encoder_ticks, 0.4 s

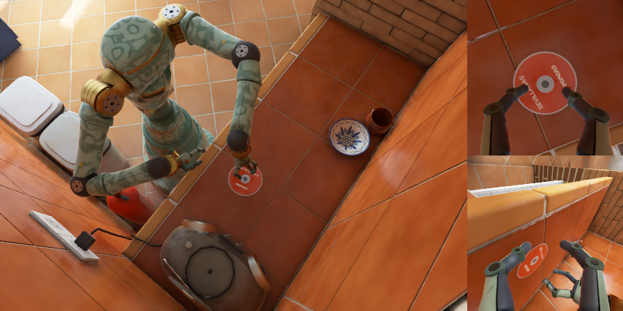R joints 22 59 -24 132 -97 60 137, 334 -101 69, 27 73 -63, -12 68 73, 31, tips 0 -21 97, 0 21 97. L joints 104 7 -110 76 -90 60 -44, 490 -59 66, 30 -15 -94, -42 -91 0, 36, tips 0 24 96, 0 -23 97. Torso joints 394. Camera 648 -319 1093, -21 26 -94, 80 60 -1
2301,2714,1773,3544,948,2726,3608,31,0,-21,97,0,21,97,3226,2130,801,2908,1023,2732,1544,36,0,24,96,0,-23,97,394

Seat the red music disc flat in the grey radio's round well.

2275,2727,1794,3540,993,2705,3575,31,0,-21,97,0,21,97,3201,2116,789,2887,1005,2712,1545,37,0,24,96,0,-24,97,394
